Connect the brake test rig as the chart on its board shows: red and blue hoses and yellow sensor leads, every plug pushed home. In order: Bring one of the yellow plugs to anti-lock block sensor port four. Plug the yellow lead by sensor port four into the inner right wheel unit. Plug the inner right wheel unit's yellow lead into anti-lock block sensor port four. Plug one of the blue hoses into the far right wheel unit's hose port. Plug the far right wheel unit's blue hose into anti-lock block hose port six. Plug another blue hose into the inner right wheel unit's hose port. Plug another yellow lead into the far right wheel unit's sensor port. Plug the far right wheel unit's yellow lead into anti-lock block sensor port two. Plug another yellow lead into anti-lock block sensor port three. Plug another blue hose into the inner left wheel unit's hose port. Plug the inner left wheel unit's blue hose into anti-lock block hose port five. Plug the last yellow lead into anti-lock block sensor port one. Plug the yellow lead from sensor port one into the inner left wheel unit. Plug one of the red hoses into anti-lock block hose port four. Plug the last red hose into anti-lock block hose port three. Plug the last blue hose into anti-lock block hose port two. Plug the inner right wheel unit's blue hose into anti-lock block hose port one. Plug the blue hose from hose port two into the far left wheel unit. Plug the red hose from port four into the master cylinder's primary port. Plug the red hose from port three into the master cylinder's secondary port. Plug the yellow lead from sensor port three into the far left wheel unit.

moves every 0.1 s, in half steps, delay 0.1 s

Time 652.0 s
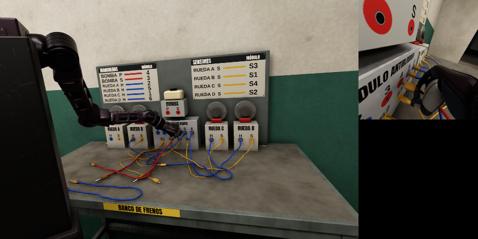C513 R493582508523587544596487477000t514529590i516545592m505538552r492536547l482535542e401536464

hold
hold
R500498511
R500498515
hold
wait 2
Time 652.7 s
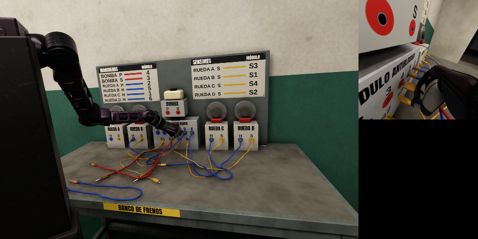C513 R493582509523587544596487476000t514529590i516545592m505538552r492536547l482535542e402536464

hold
hold
R500500515
R499500518
R498500516
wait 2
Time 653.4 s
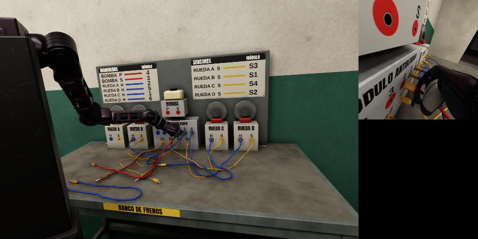C513 R493582510523587544596486477000t514529590i516545592m505538552r492536547l482535542e402535465

hold
hold
R496500512
R498500516
hold
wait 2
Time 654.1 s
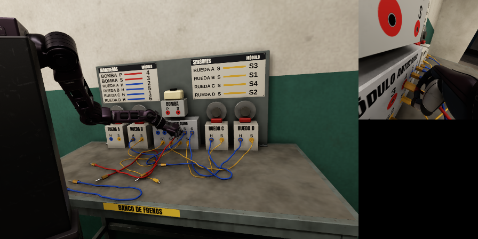C513 R493582511523587544596487476000t514529590i516545592m505538552r492536547l482535542e403535466

hold
hold
R497500514
R499500518
hold
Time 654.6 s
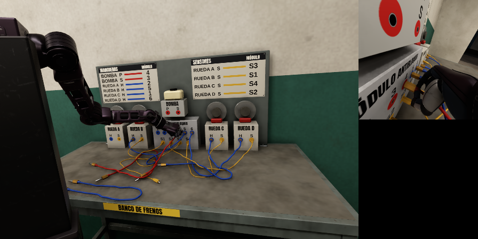C513 R494582511523587544596487476000t514529590i516545592m505538552r492536547l482535542e403535466

hold
hold
hold
hold
R499500518
R497500520
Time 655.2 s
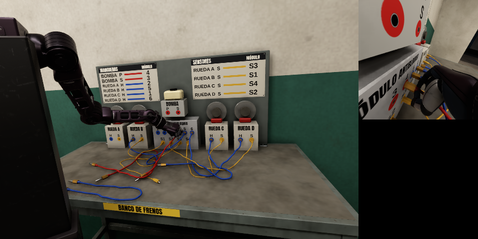C513 R494582511523587544596487476000t514529590i516545591m505538552r492536547l482535542e403534466

hold
hold
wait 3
R497498514
R497498510
R495498504
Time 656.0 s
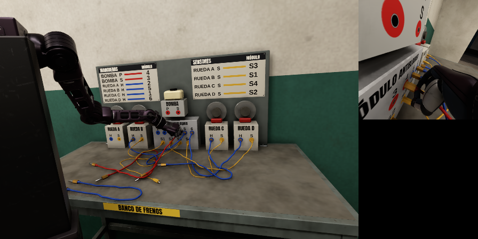C513 R494582511523587544596487476000t514529590i516546591m505538552r492536547l482535542e403534466

R496498500
R495498498
R494500496
R493500494
hold
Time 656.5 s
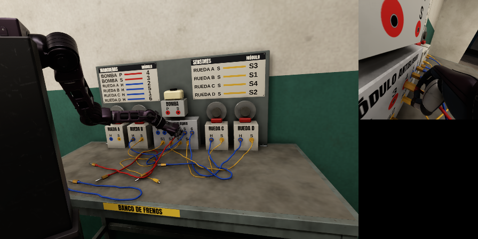C513 R493582511523587544596486477000t515530590i516546592m505538552r492536547l482535542e402535465

R495500493
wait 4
R496498495t501513493i502486491m500500501l500499501
R497498497t501507497i501495496m500499505r500500501l500500502
Rt499498500i499504499m500498507r500499505l501498505
R497500497t499496500i499508499m500498507r500498508
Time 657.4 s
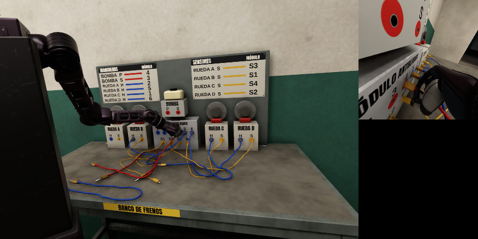C513 R493582511523587544596486477000t515529590i516547592m505537555r492536548l481535544e402535465

Rt499495500i499508499m500500505l500499503
Ri499506500m500501504
Ri499502500l500500501
hold
Rl501499502
R495490493l500500501
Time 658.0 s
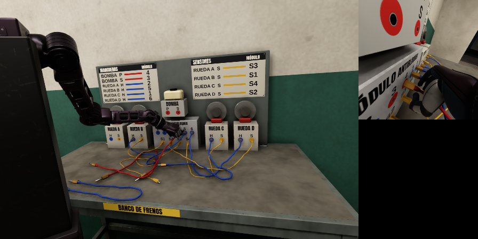C513 R493582511523587544596486477009t514524590i515555591m505536562r492534555l482533548e402535465

R491478484t500501500l500500501
R485468467501496502500l500500501
R479458448499488503500
R473456433500480504500
R469458424500474506500
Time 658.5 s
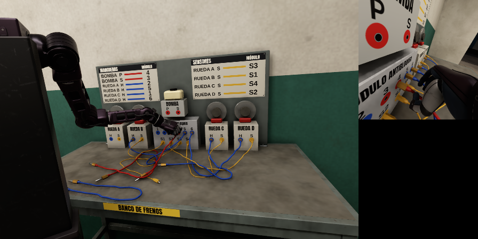C513 R491577505520587544597487480008t514525590i515555591m505536562r492534555l482533550e398538461

R469466424501472508500
R470474432500470506500
R475484450500474504500
R488492475
R495498493
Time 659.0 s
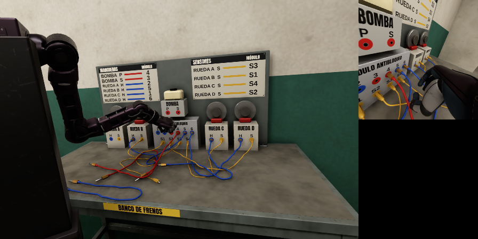C513 R483569488506588548600492503008t514525590i515555591m505536562r492534555l482533550e396547443

hold
hold
hold
hold
Re514508481
